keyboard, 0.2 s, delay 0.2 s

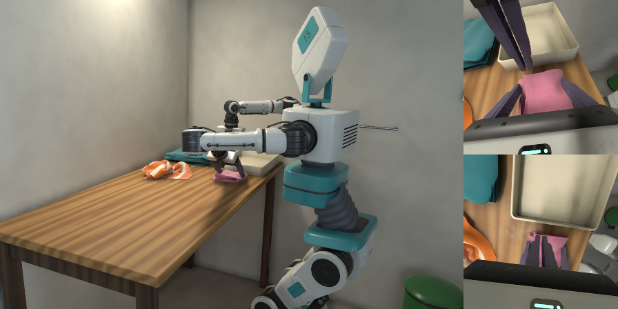R 8 417 1633, 1 100 0, 93 0 -37, 6. L 14 465 1586, 29 71 65, 91 0 -41, 108. Base. Camera 1290, 1 23 97, 100 -4 0

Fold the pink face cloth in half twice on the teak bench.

R> a1 f14 s3 z2
